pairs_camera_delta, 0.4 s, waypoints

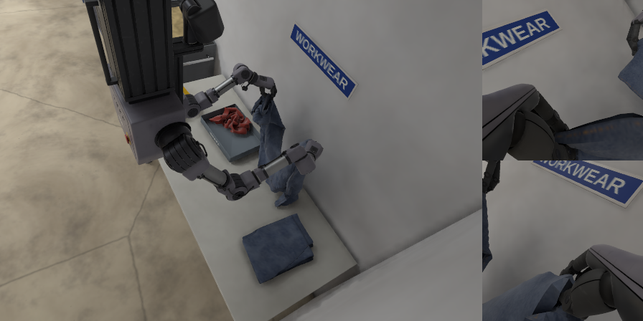R 331 -47 1483, 9 17 98, 49 -86 10, 0, tips 23 61 116, 24 82 129, 5 47 126, -13 68 122, -33 69 110. L 162 -340 1615, 34 57 74, -94 12 33, 2, tips 14 -32 124, 21 -49 125, 5 -50 127, -11 -45 121, -28 -48 109. Base. Camera 2415, 16 -56 -81

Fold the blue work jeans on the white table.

R: position x=-36 y=+35 z=+27 rotation rx=-2.9 ry=-1.6 rz=+0.5 thumb thumb_x=-3 thumb_y=+10 thumb_z=-6 index index_x=+0 index_y=-2 index_z=+0 middle middle_x=+0 middle_y=-11 middle_z=-6 ring ring_x=+0 ring_y=+0 ring_z=+0 little little_x=+0 little_y=+0 little_z=+0 | L: position x=-37 y=+36 z=+31 rotation rx=+0.5 ry=-2.2 rz=+2.8 grip=-2 thumb thumb_x=+5 thumb_y=-39 thumb_z=-19 index index_x=-2 index_y=+21 index_z=-10 middle middle_x=+0 middle_y=+13 middle_z=-8 ring ring_x=+0 ring_y=+3 ring_z=-2 little little_x=+0 little_y=-1 little_z=+0 | base forward=+0 left=+0 turn_left=+0.0
